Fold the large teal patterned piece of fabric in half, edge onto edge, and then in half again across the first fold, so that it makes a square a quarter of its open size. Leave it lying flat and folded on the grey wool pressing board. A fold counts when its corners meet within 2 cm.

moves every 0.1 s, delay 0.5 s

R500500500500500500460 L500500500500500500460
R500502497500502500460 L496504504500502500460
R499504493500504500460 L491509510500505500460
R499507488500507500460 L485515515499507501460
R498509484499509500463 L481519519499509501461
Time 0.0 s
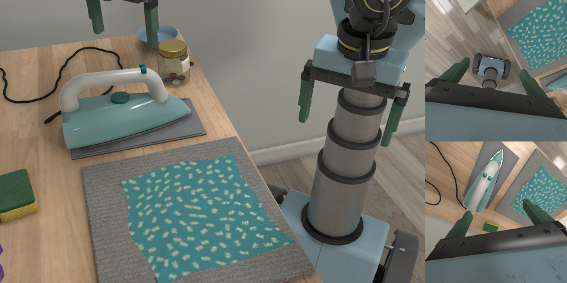C539 R461598439500600501590500455110e460556512 L549606381500600500411500545110e623560386

R498518476499512500500 L475526527499512501500
R497531467499516500500 L467533535497516502500
R496543460498519500500 L461539540497519502500e465517517
R496550459498520499500 L458541543497520502500
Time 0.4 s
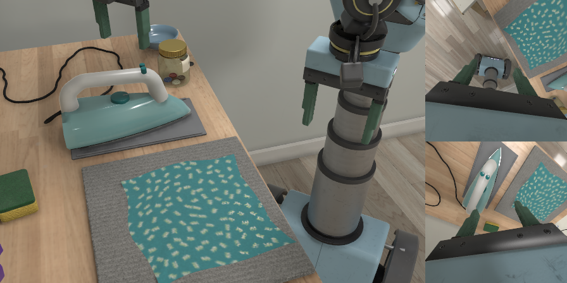C539 R460599436501600501587500450063e460556510 L545609385500600500414500550065e620561387

R497551465498519499500 L461538541497518501500
R498549473499517500500 L466534536498516501500
R498545479499515500500 L470530531499514501500
R498543483499513500500 L473527528499513500500
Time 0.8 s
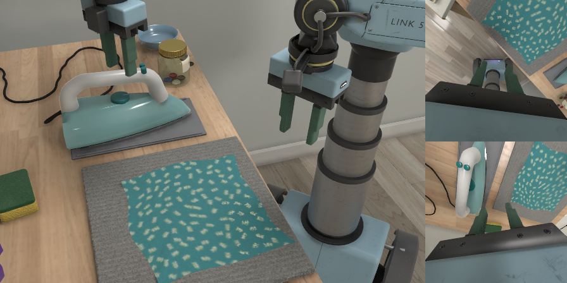C539 R460612423501600499573499431040e462558498 L531623399497600497428500569040e607568392

R498537487499511500500 L477523524499511500500
R499530490499509500500 L482518520499509500500
R500519494500505500500 L489511512499506500500
R500507498500502500500
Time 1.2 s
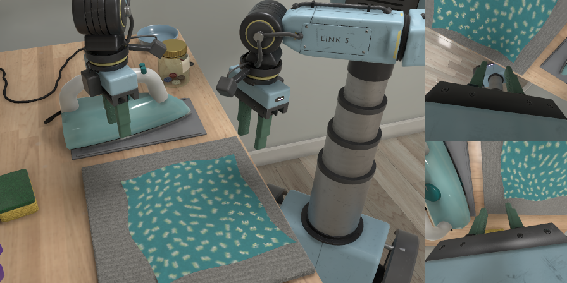C539 R459633410502600498552498415040e465567484 L515639415495600495447502585040e591577404

hold
R500499500
R500500500500500501480 L500500500501500501480
R501503499 L501503500e501498497
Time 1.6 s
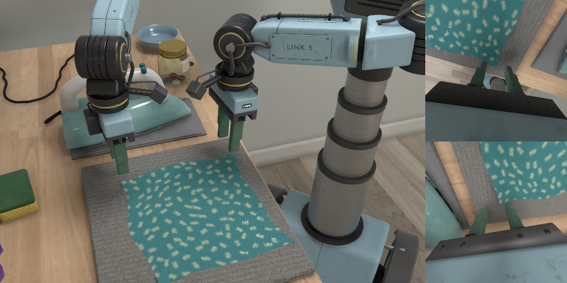C539 R459647405502600498540497409040e468574478 L507647424495600494460504591040e583582414

R504508498e502499495 L503508499500500500500
R505512497e503501494 L503512499
R504513496 L503514499
R504515498 L503515499
